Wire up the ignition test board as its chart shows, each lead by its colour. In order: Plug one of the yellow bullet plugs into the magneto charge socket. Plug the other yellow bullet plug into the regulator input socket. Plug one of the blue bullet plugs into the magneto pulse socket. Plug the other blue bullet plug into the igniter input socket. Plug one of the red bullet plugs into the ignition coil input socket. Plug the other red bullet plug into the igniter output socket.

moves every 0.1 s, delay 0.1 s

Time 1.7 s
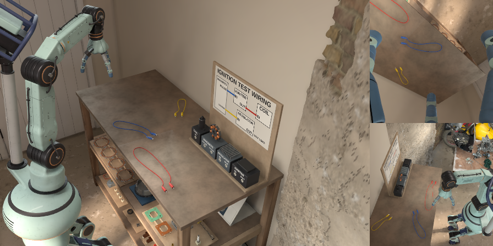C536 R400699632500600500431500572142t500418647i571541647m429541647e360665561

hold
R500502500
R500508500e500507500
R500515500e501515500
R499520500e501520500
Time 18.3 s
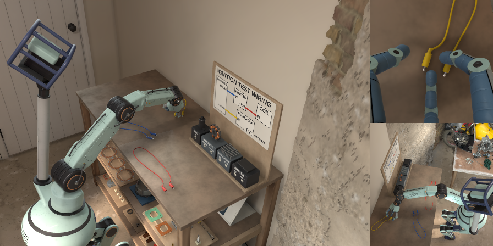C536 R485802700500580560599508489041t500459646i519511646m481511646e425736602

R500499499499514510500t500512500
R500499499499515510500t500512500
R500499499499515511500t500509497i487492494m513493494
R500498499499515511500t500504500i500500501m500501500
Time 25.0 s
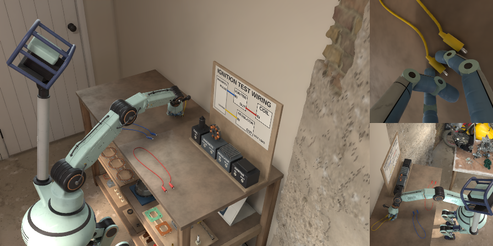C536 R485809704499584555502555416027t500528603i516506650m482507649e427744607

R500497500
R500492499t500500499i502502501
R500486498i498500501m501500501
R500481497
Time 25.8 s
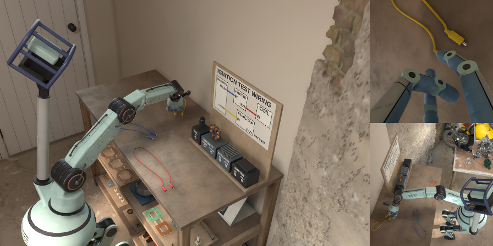C536 R484798701499584555502555416030t500528602i517508652m480509651e425739605

R496468481499498500500
R494469478
R493468475500498501500
R491467473500498501500
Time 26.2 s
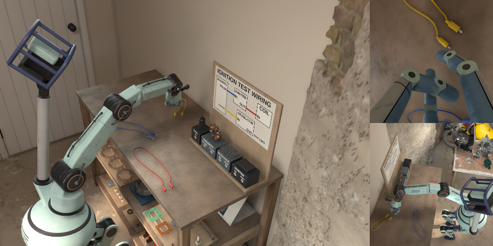C536 R482783692497584554504554416030t500528602i517508652m480509651e420727596

R491468470500497500500
R491469468500497500500
R490469467499497500500
R490471467499497500500
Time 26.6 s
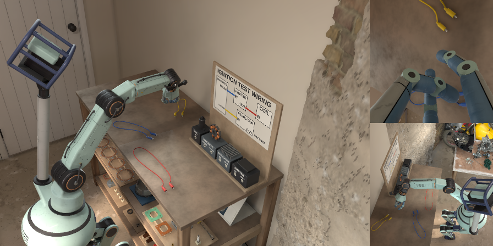C536 R478769679495583555507555417030t500528602i517508652m480509651e414717586

R491474466499497501500
R492478466500497501500
R493482467500497500500
R494483467499497500500
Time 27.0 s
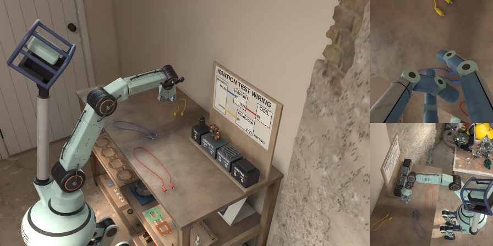C536 R474758664493583555511555417030t500528602i517508652m480509651e408710577

R495486466499496501500
R496489466499496501500
R496490464499496500500
R496489461500495500500
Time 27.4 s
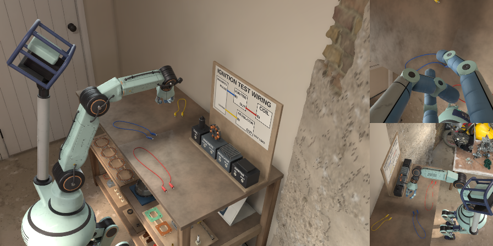C536 R472753651490584554514555417030t500528602i517508652m480509651e404706572

R498490459500495500500
R500491459499495500500
R501492460499495500500
R503492460499495501500
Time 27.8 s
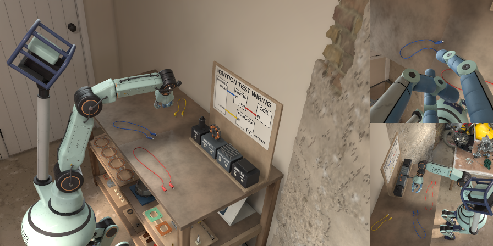C536 R471748633487584553520555419030t500528602i517508652m480509651e399703567

R506494461499495501500
R509498463499495500500
R512500467500495500500
R516501469500496500500
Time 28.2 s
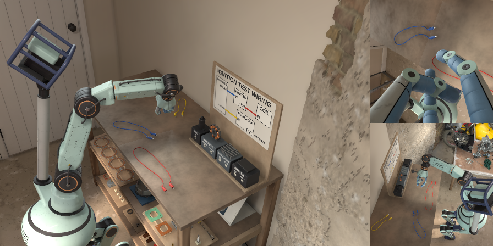C536 R473746616483584552526555420030t500528602i517508652m480509651e400703564

R519503468499496500500
R521505468499496501500
R522507467499497501500
R523508466500497500500
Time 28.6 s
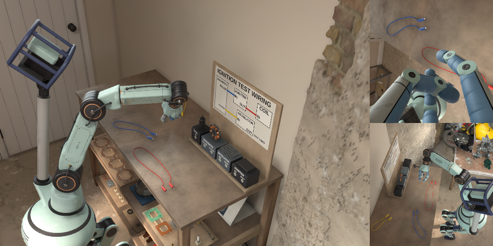C536 R482747600479584551531555422030t500528602i517508652m480509651e411707561

R524510465500497500500
R525512466499497500500
R526514467499497500500
R524515470500498500500
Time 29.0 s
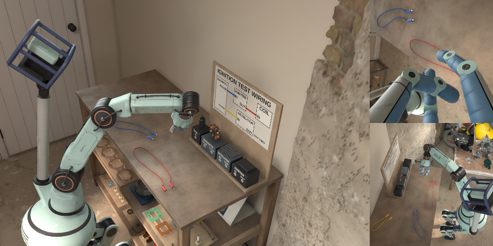C536 R493751585477584549535554424030t500528602i517508652m480509651e423714557

R521516474500498500500
R519517477500498500500
R517518481500498500500
R516518484
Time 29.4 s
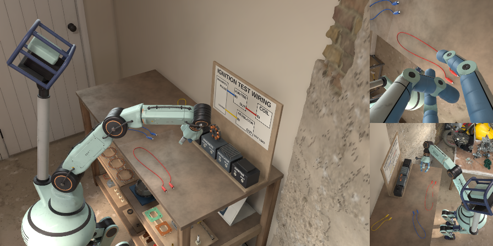C536 R502758574475584549537555425030t500528602i517508652m480509651e433722552

R515522486500499500500
R514526486500499500500
R514529487500499499500
R514533489500499499500
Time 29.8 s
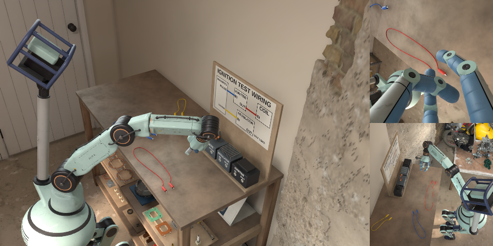C536 R508769568474584549538555426030t500528602i517508652m480509651e440729548

R514537491499499500500
R513540493499499500500
R511539496
R509536497
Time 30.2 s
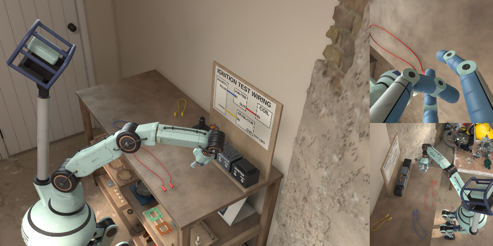C536 R514785564474584548539555426030t500528602i517508652m480509651e445736547

R507532498
R505524498
R502517498
R501510499
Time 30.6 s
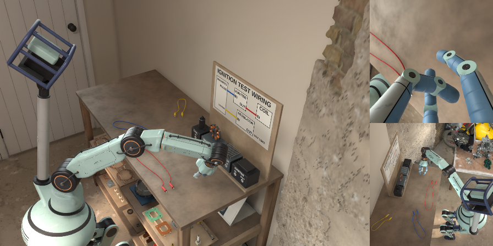C536 R517798563474584548539555426030t500528602i517508652m480509651e448740546

R500504500
hold
hold
R498498502t500487524i496500495m507498496
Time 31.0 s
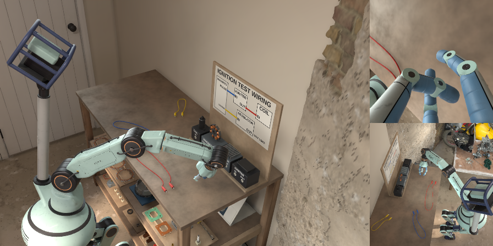C536 R517799563474584548540554426030t500528602i517508652m480509651e448740546

R495495506t500460540i501503494m502501495
R490491511501501500500t500459537
R486488516501502501500t500465522
R481485524501503501500t500482508i502501500
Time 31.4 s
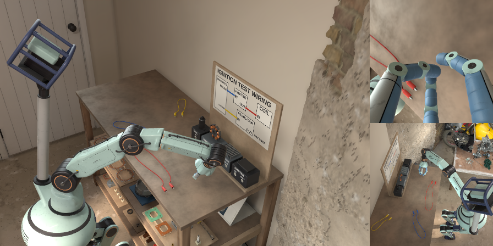C536 R514797567474583549539555426015t500492641i516510646m483509646e443734549

R477483530502503501500
R474481534502504501500t500497501
R474481536502505501500
R475481539502505501500
